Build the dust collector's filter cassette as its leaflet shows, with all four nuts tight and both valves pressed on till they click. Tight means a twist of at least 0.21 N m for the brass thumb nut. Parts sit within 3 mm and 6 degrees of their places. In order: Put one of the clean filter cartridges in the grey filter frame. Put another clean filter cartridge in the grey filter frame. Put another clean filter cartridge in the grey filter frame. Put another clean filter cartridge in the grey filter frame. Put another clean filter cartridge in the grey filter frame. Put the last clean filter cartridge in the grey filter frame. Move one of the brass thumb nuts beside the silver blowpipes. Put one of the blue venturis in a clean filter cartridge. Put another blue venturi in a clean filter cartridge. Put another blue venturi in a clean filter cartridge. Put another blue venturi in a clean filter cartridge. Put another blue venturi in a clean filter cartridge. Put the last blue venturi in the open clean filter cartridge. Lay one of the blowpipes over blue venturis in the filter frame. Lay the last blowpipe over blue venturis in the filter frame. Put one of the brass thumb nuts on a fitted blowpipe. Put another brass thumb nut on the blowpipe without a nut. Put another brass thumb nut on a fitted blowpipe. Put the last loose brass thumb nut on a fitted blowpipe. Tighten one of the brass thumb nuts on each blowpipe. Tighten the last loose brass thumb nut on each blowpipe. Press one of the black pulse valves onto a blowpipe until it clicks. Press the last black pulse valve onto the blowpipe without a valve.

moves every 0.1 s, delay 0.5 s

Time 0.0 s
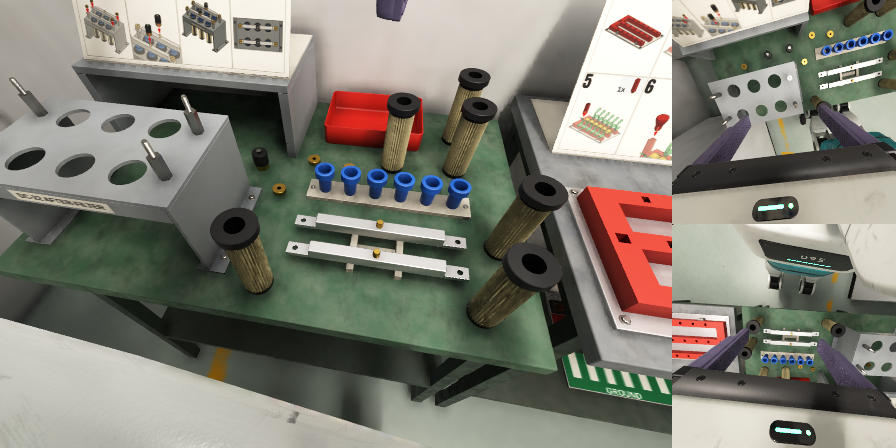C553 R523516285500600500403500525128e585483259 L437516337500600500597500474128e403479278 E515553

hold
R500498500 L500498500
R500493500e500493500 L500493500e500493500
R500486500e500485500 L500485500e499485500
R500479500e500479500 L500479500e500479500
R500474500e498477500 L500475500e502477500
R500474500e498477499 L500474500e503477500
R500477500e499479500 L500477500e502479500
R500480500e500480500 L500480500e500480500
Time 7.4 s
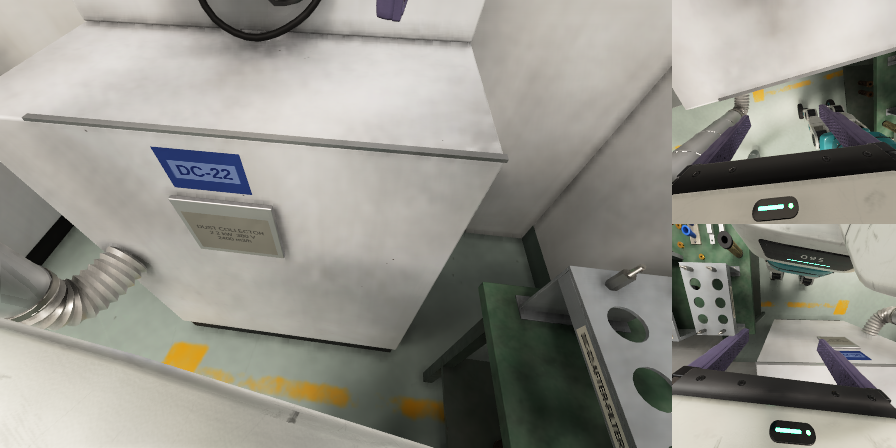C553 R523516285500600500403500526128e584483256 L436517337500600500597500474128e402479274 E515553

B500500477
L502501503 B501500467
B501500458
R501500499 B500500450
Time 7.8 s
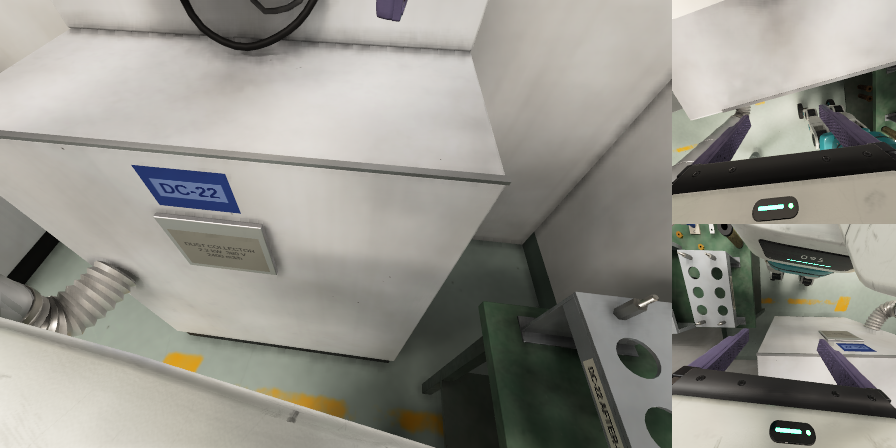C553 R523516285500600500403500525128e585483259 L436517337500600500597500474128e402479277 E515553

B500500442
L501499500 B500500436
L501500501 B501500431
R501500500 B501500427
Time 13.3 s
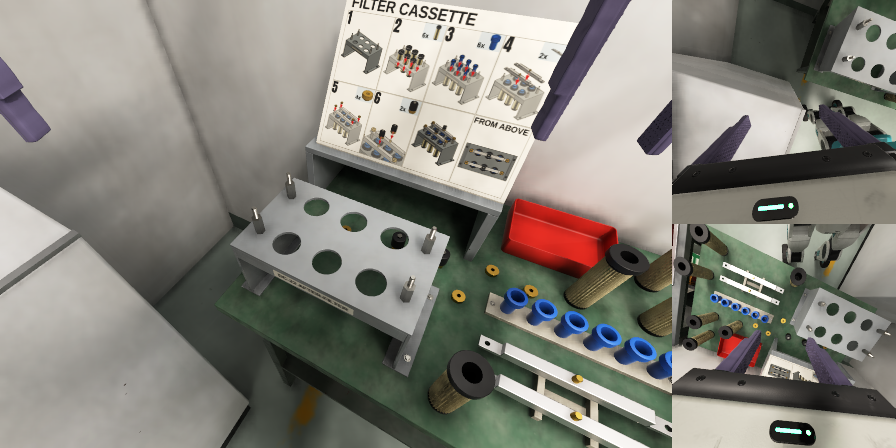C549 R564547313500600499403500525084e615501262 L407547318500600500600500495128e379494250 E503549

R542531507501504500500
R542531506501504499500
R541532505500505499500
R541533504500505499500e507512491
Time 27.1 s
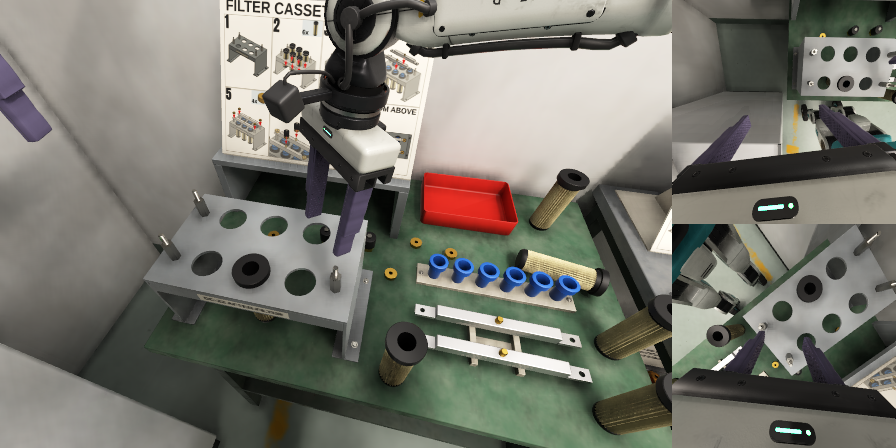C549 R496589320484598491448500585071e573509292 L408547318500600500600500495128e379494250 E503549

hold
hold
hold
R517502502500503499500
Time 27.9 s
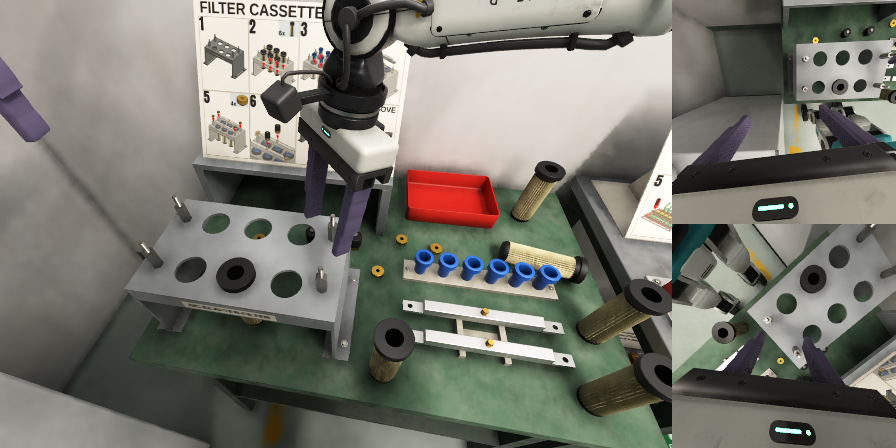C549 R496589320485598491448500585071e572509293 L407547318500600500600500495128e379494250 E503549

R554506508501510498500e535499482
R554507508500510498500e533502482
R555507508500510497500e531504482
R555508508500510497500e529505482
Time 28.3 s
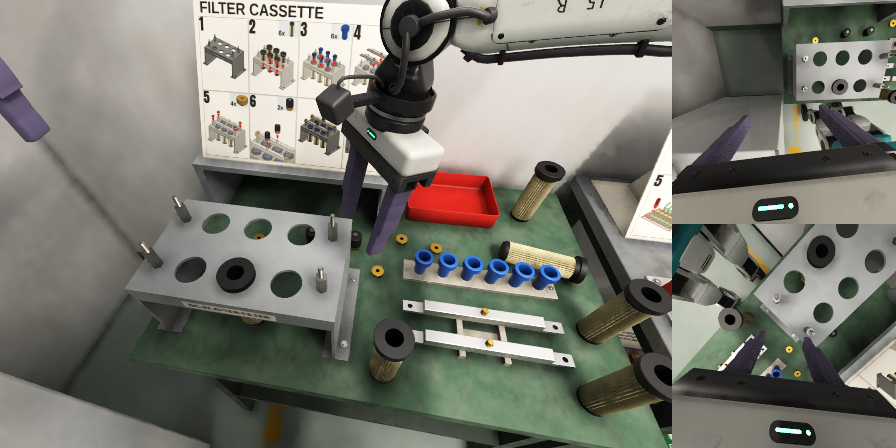C549 R512591322485599493457500590071e583509290 L407547318500600500600500495128e379494250 E503549

R554508507500510497500e527506481
R554508508500510497500e524506481
R554509508500510497500e522507482
R554509508500511498500
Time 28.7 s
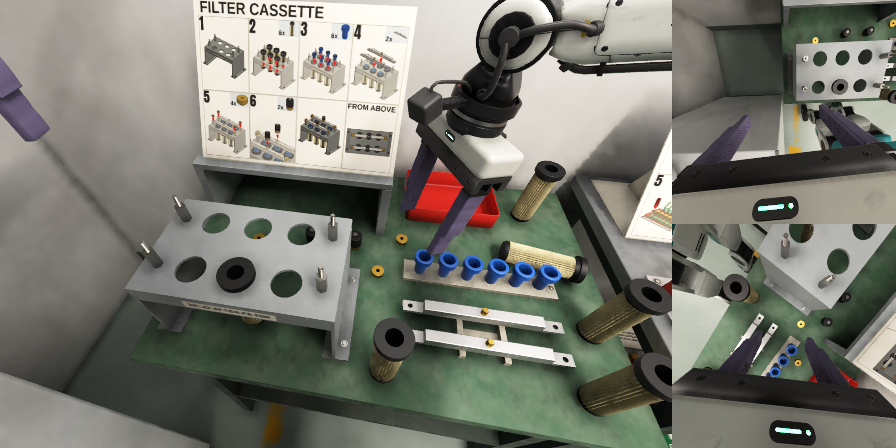C549 R536594325487599496471500596080e599509282 L407546318500600500600500495128e379494250 E503549

R554510508500511498500e521516483
R554511507500510497500e518517485
R554511507500510497500e514513487
R553511508500510497500
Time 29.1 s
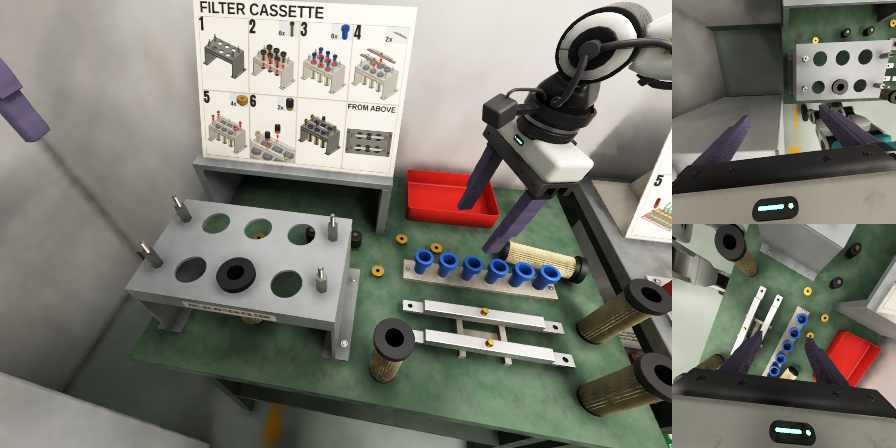C549 R559597329490599498486500599080e611512274 L407547318500600500600500495128e379494250 E503549

R553513507500510497500e510515491
R553514507500510497500
R553516507500510497500
R552518507500510497500
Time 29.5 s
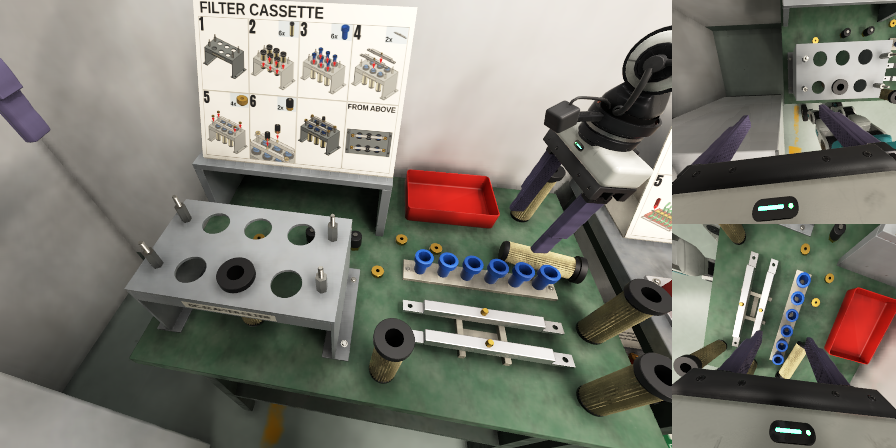C549 R583602332492600500502500600080e620518267 L407547318500600500600500495128e379494250 E503549

R550522507500510498500
R544528506500510498500
R535532505500509497500
R520529504500506498500
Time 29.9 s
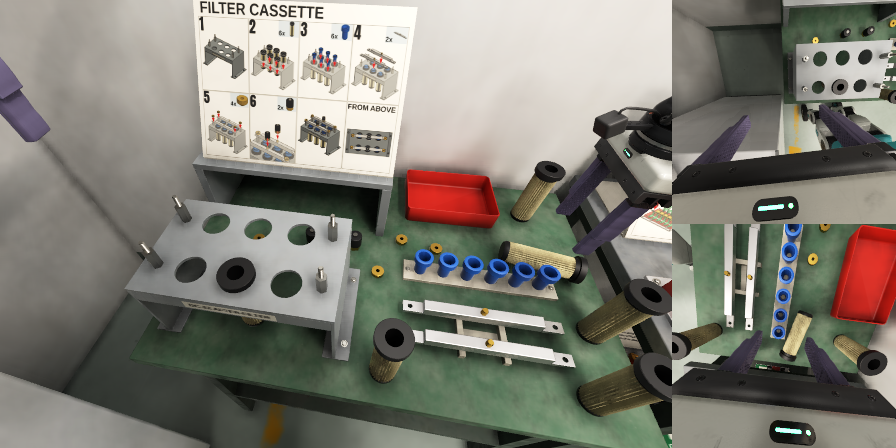C549 R607608335496600500517501598080e624524263 L407547318500600500600500495128e379494250 E503549

R507522502500503499500
R501512501501501499500
hold
hold
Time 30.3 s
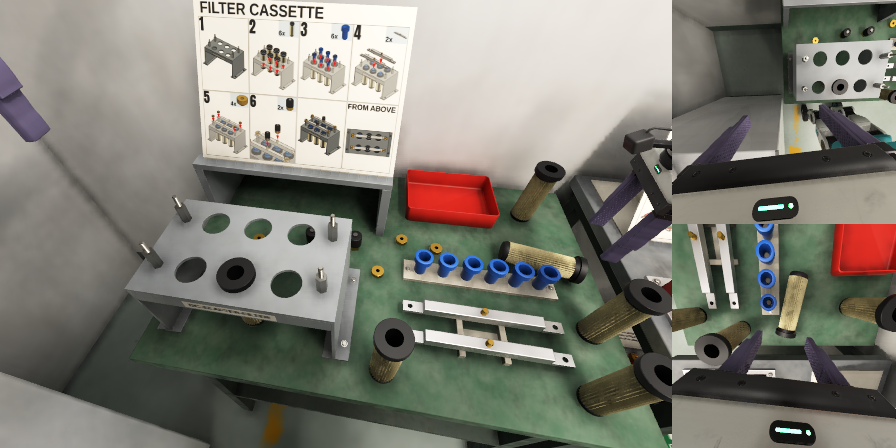C549 R627619338498600500532501595080e624530265 L407547318500600500600500495128e379494250 E503549

hold
hold
hold
R499511499500501500500
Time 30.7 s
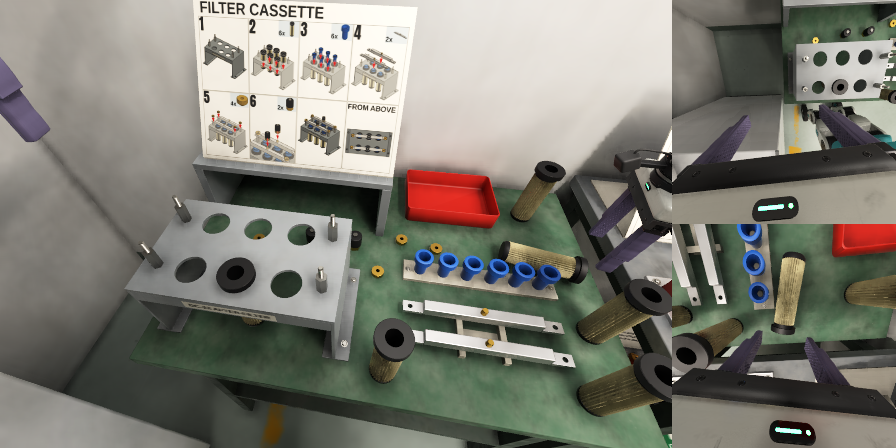C549 R631627338500600500536500593080e622535268 L407547318500600500600500495128e379494250 E503549

R497523499
R497526499
R499523500
R500522500
R500521499
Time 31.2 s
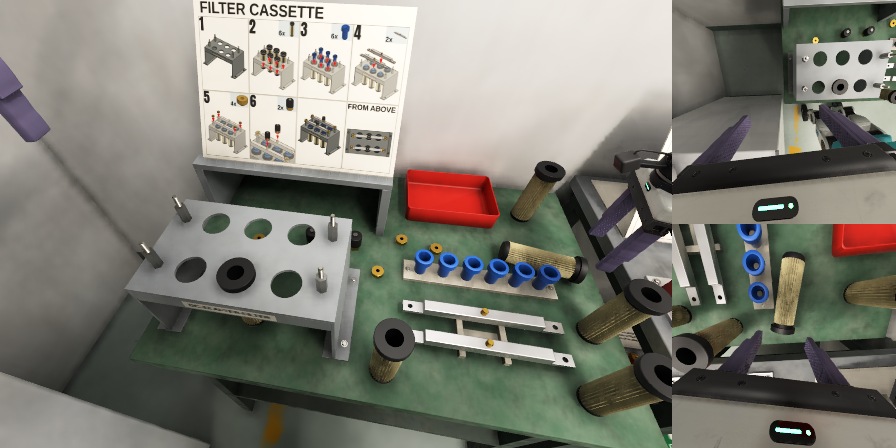C549 R631627338500600500536500593080e623535268 L407547318500600500600500495128e379494250 E503549

R500519500
R500515500
R500508500
hold
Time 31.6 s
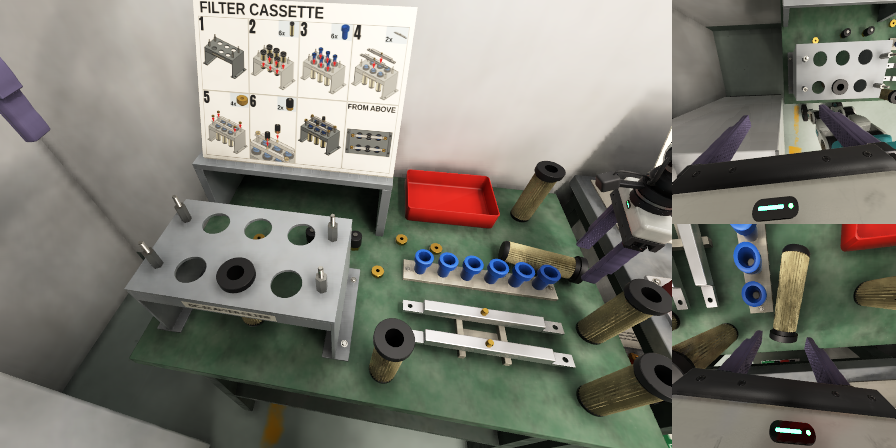C549 R630638338500600500537500593080e621540269 L407547318500600500600500495128e379494250 E503549

hold
R500500501500500500497
hold
hold
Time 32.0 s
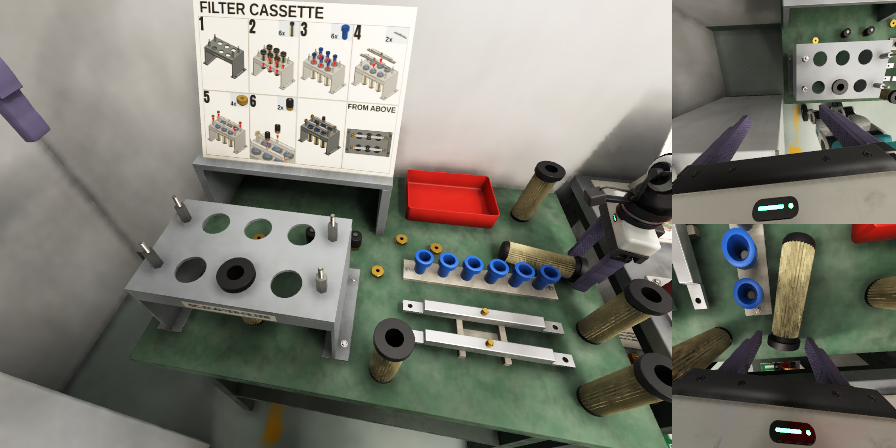C549 R630645338500600500537500593080e620544271 L407547318500600500600500495128e379494250 E503549

R500500499500500500497
hold
R500500500500500500497
hold
R500500500500500500497
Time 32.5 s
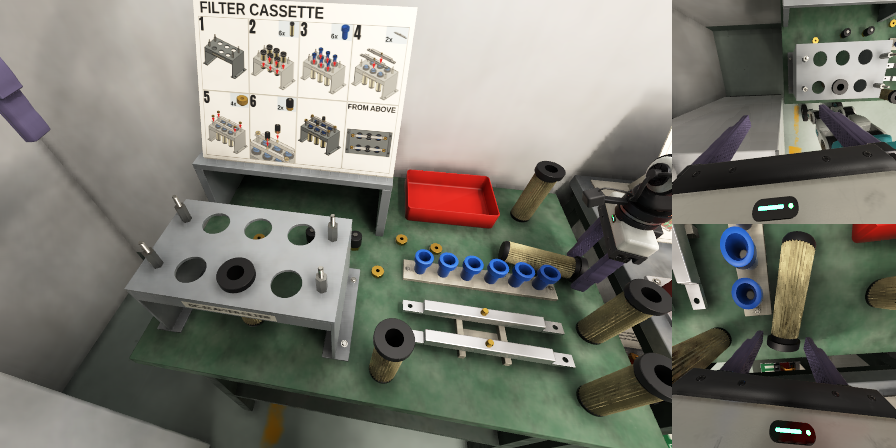C549 R630645338500600500537500593077e619545271 L407547318500600500600500495128e379494250 E503549

hold
R500500500500500500497
hold
R500500500500500500497
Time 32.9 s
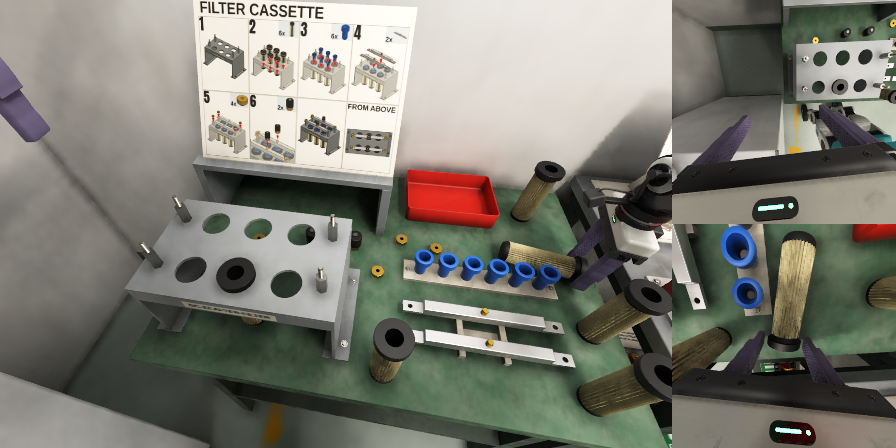C549 R630645338500600500537500593071e619544271 L407547318500600500600500495128e379494250 E503549

R500500500
R500500500500500500497
hold
R500500500500500500497
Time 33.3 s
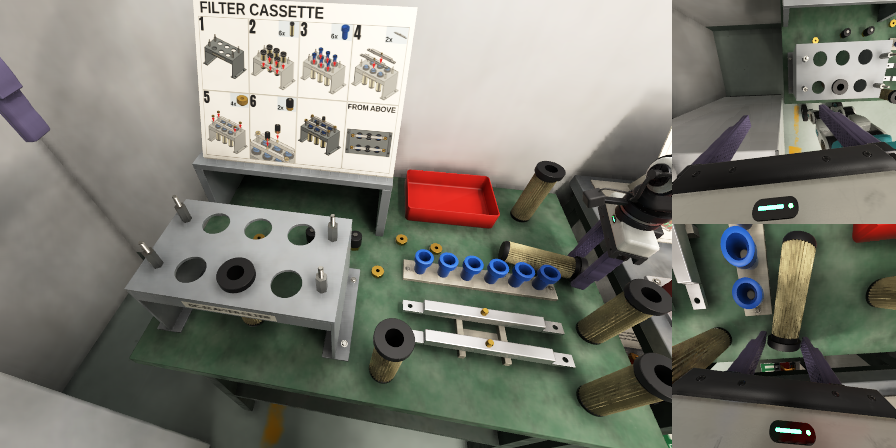C549 R630645338500600500537500593065e619545271 L407547318500600500600500495128e379494250 E503549

hold
hold
hold
hold
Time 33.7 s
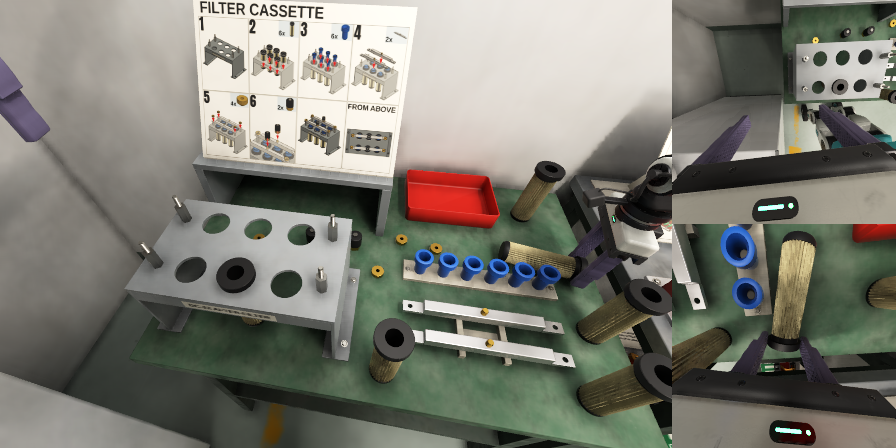C549 R630645338500600500537500593059e619545271 L407547318500600500600500495128e379494250 E503549

R496487502e501490500
R492474503e503481498
R489468504
R487469505
R484471507
R481473508
R478475508
R476477509
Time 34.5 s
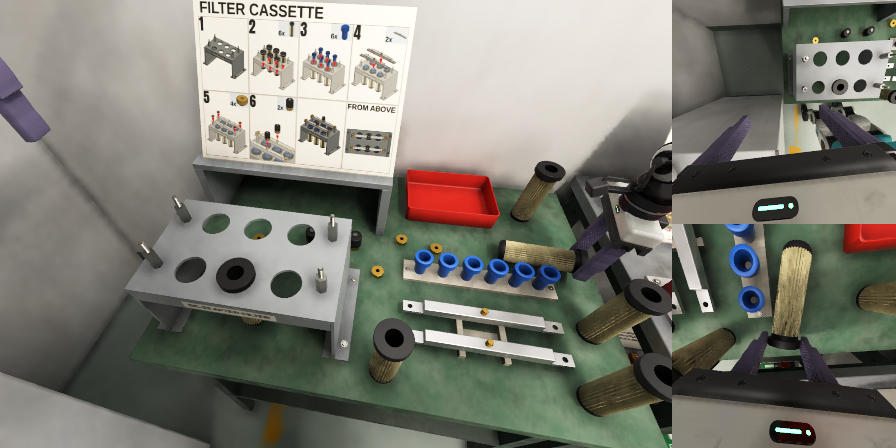C549 R628638339500600500537500593059e620540271 L407547318500600500600500495128e379494250 E503549

R475480510
R473483511
R471486512
R470488512
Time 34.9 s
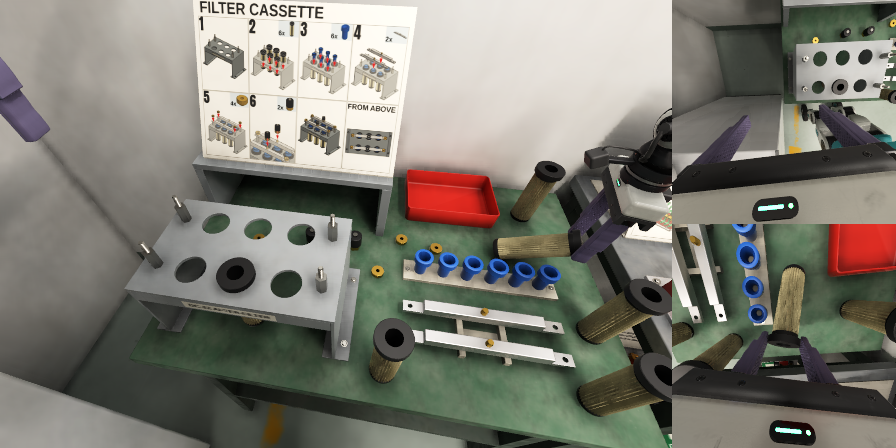C549 R620626342500600500537500593059e620534271 L407547318500600500600500495128e379494250 E503549

R469492512
R469495512
R472498511e484496513
R478500509
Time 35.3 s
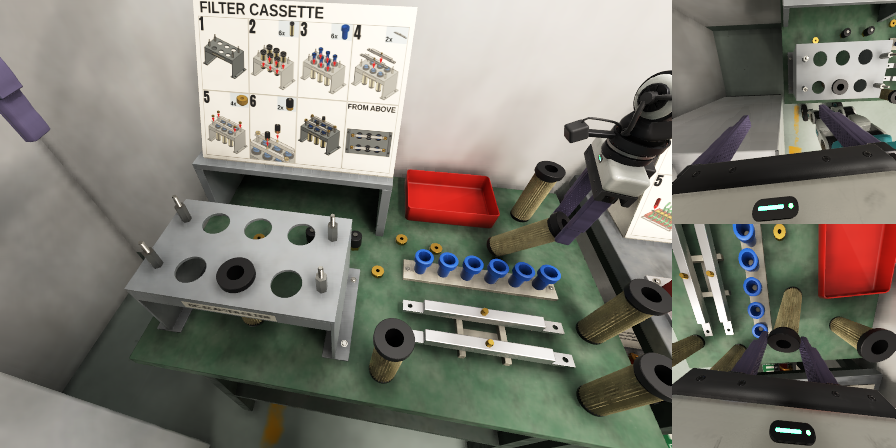C549 R609617346500600500537500593058e617530274 L407547318500600500600500495128e379494250 E503549

R488500505
R496500502
hold
R500499500
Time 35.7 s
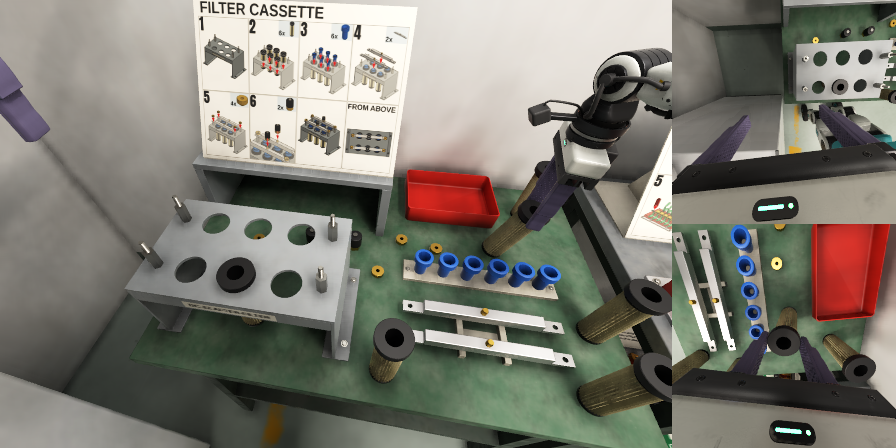C549 R595614351500600500537500593058e611528280 L407547318500600500600500495128e379494250 E503549

R500500500500500500526
hold
hold
hold
hold
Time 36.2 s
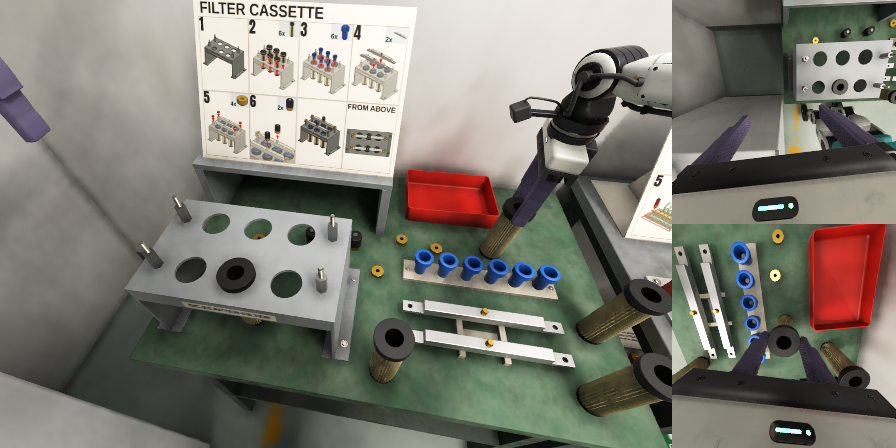C549 R591614353500600500537500593058e607528283 L407547318500600500600500495128e379494250 E503549

hold
hold
hold
R500499501
R499498503500500500460
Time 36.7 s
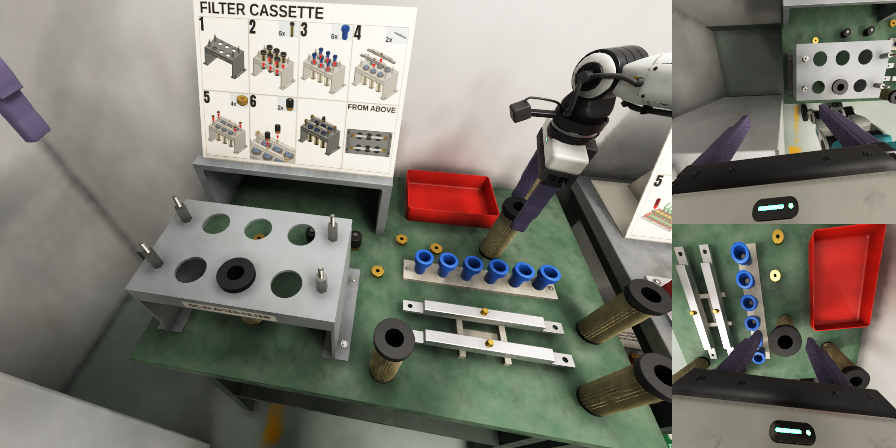C549 R591614353500600500537500593084e607528283 L407547318500600500600500495128e379494250 E503549

R499498502500500500460
R500500501500500500460
R500500500500500500460
R500500500500500500490
R500500500500500500490
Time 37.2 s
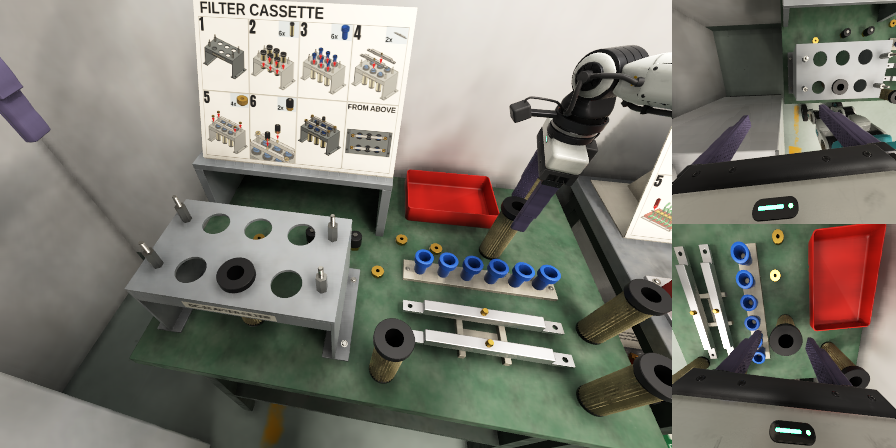C549 R591614354500600500537500593084e607528283 L407547318500600500600500495128e379494250 E503549

R500500500501500500490
hold
R500500500500500500500
hold
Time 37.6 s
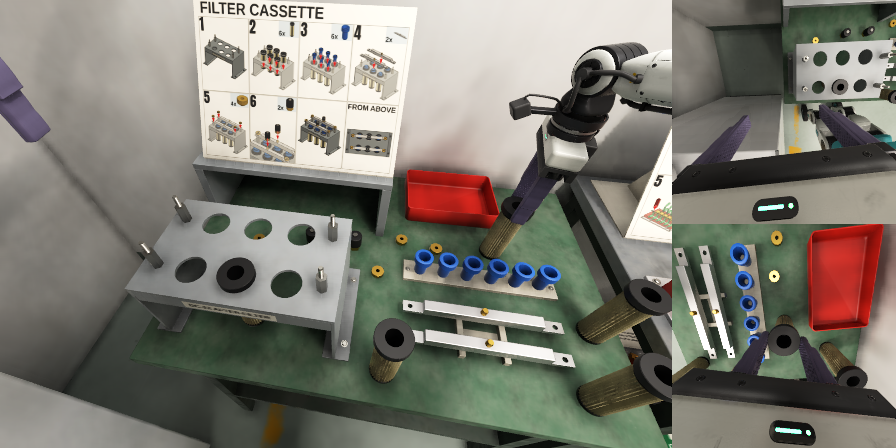C549 R591614354500600500537500593057e606528283 L407547318500600500600500495128e379494250 E503549

hold
R500500500
hold
hold
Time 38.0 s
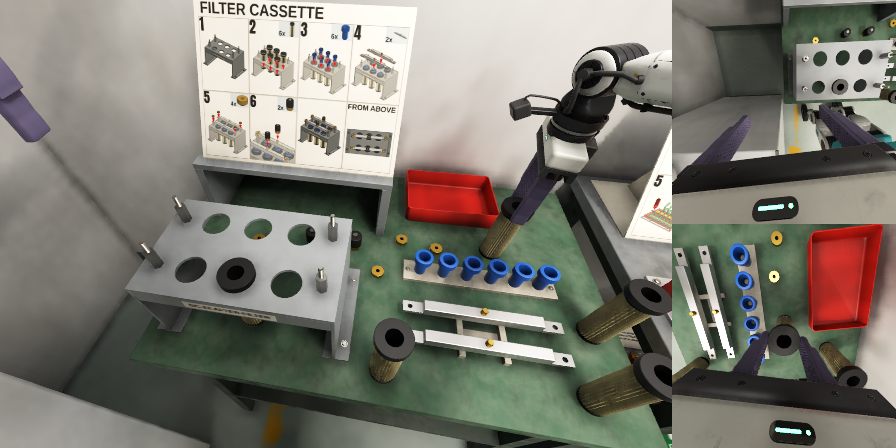C549 R591614354500600500537500593057e607527283 L407547318500600500600500495128e379494250 E503549

R498485499
R493470497500499500500
R482462493500498500500
R471462488500498500500
R464464486500498500500
R461468484500498500500
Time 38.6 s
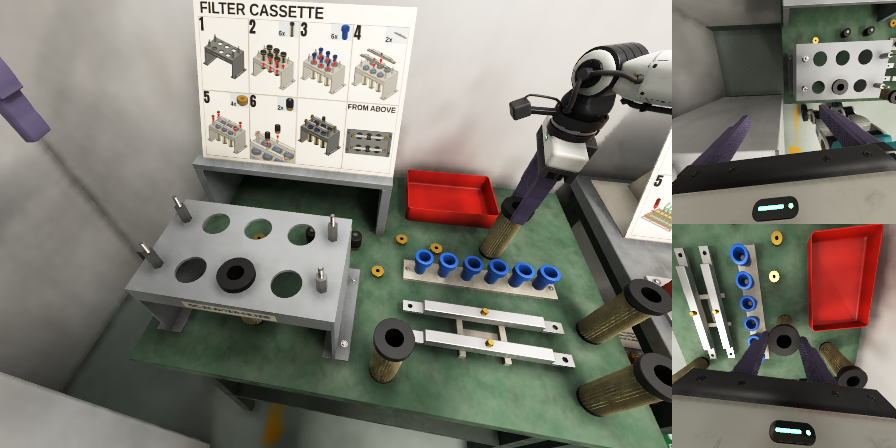C549 R591614354500600500537500593057e606528283 L407547318500600500600500495128e379494250 E503549

R459471483499497501500e492480498
R458472483499497501500
R457474483
R456476482500498500500
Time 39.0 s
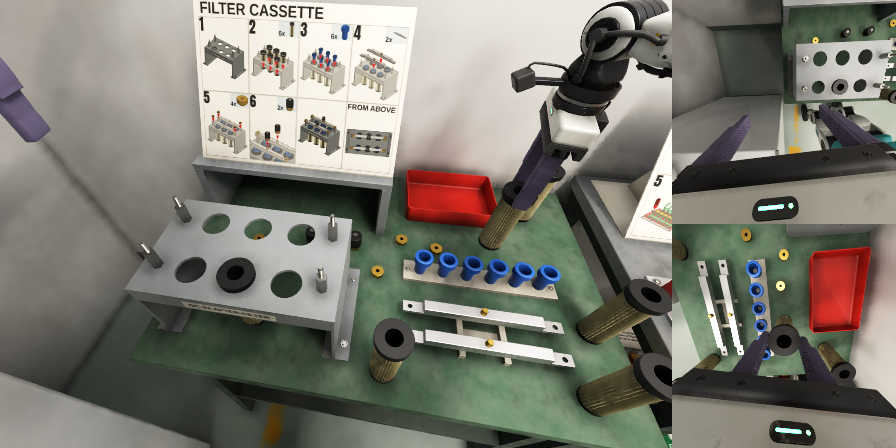C549 R583599351500600501535499594057e607520281 L407547318500600500600500495128e379494250 E503549

R456476482500497500500
R457476482500497500500
R456477482e479483503
R456477482500498501500e477482503
